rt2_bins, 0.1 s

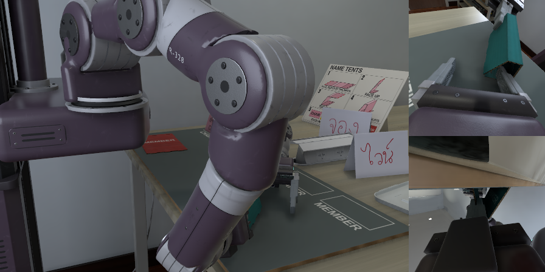R 292 -218 65, 71 68 -19, -70 65 -31, 2. L 404 -141 33, -50 -70 -51, -81 59 -2, 94. Base. Camera -1 -793 400, 34 90 -27, 93 -36 0

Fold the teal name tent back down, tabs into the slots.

0 127 129 128 137 137 127 254 128 128 128 128 128 128 0 128 128 128
